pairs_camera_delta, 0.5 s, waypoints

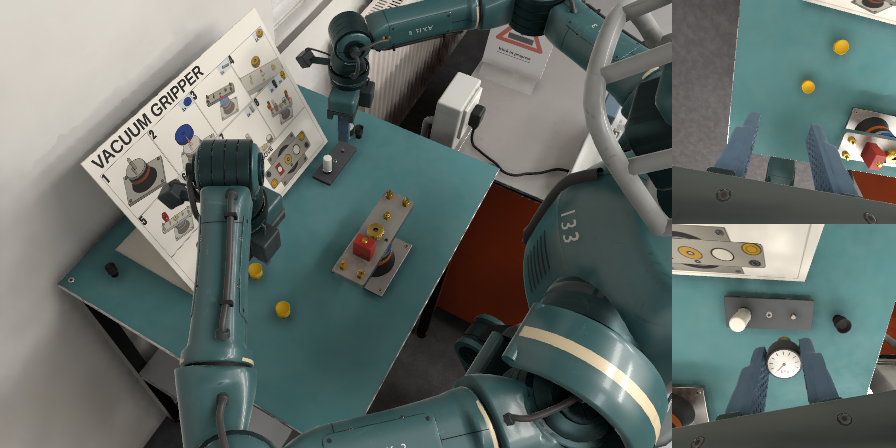R 20 -180 1094, -1 56 83, 25 -80 55, 28. L -112 61 771, -1 57 82, 52 -70 49, 44. Base. Camera 892, 1 -57 -82

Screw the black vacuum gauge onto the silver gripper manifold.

R: position x=+21 y=+17 z=-84 rotation rx=-0.1 ry=-11.8 rz=-17.1 grip=-5 | L: position x=+0 y=+0 z=+0
